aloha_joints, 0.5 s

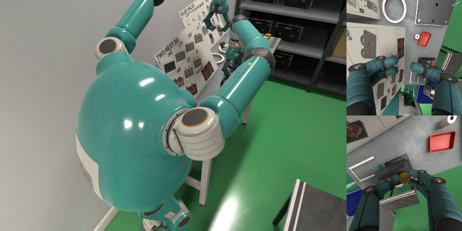R joints 108 13 -79 50 99 -88 57, 524 91 982, -1 1 -100, 100 4 -1, 16, tips 0 -18 145, 12 17 146, -12 15 146. L joints 118 54 -100 56 -62 93 -45, 588 263 1111, -2 0 -100, 37 -93 0, 22, tips 0 20 129, 12 -19 130, -12 -19 130. Torso joints 475. Base. Camera -222 -502 1619, 40 59 -70, 80 -60 -4
[2.059, 0.936, -1.745, 0.972, -1.087, 1.627, -0.780, 0.17, 0.000, 0.020, 0.129, 0.012, -0.019, 0.130, -0.012, -0.019, 0.130, 1.880, 0.222, -1.381, 0.872, 1.733, -1.537, 0.994, 0.13, 0.000, -0.018, 0.145, 0.012, 0.017, 0.146, -0.012, 0.015, 0.146, 0.475, 0.000, 0.000, 0.000]

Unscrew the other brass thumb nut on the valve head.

[2.058, 0.935, -1.746, 0.972, -1.087, 1.626, -0.779, 0.18, 0.000, 0.020, 0.129, 0.012, -0.018, 0.130, -0.012, -0.018, 0.130, 1.860, 0.219, -1.336, 0.868, 1.688, -1.564, -0.152, 0.01, 0.000, 0.002, 0.136, 0.012, -0.001, 0.140, -0.012, -0.001, 0.139, 0.475, 0.000, 0.000, 0.000]
